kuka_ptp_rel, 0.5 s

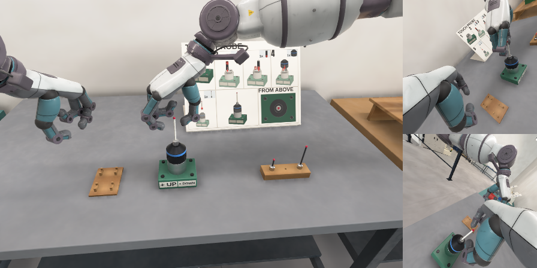R joints 120 28 -107 85 -55 44 136, 762 58 1016, 1 5 -100, 8 100 5, 21, tips 24 29 133, 26 87 136, 9 55 92. L joints 91 49 -61 83 86 -64 -19, 839 269 1015, 0 0 -100, -68 73 0, 13, tips 24 -35 133, 26 -82 136, 9 -55 93. Torso joints 479. Camera 298 224 1343, 72 -38 -58, -46 -89 1

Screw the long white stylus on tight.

R: PTP_REL {A1 2.95, A2 2.15, A3 4.54, A4 0.16, A5 4.41, A6 11.57, A7 -7.60}
L: PTP_REL {A1 0.05, A2 -0.10, A3 -0.03, A4 -0.09, A5 -0.04, A6 -0.04, A7 0.01}
